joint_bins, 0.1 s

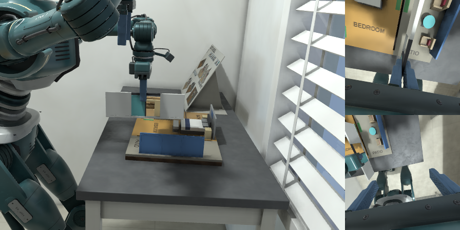R joints 110 41 -65 116 -57 115 -95, 316 -155 379, 0 0 -100, 0 -100 0, 110. L joints 91 24 -88 115 -90 92 -91, 365 38 170, 4 0 -100, -3 -100 0, 6. Torso joints 384. Base. Camera 407 -1123 487, 5 95 -31, 100 -3 7

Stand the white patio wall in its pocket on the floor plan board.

128 128 128 128 128 128 128 255 128 128 128 128 128 128 128 0 128 136 134 128
